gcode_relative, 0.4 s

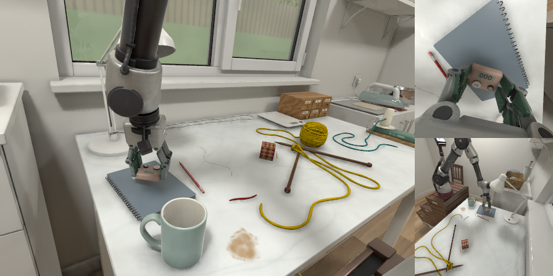R 800 -36 62, 20 -16 -97, 61 79 0, 61. Camera 310 141 367, 76 -53 -39, -54 -84 9

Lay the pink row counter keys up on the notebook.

G91 G1 X-0.1 Y-0.1 Z-5.5 A0.0 B0.0 C0.0 S51.4
